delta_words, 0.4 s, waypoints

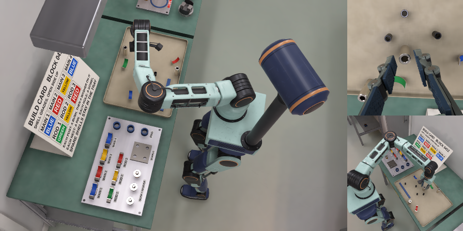R -4 1557 987, 0 100 0, 12 0 -99, 36. Base. Camera 1641, 9 90 42, 100 -10 0

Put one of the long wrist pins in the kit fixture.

R left 2 down 20 away 1 tipaway 0 B500500500
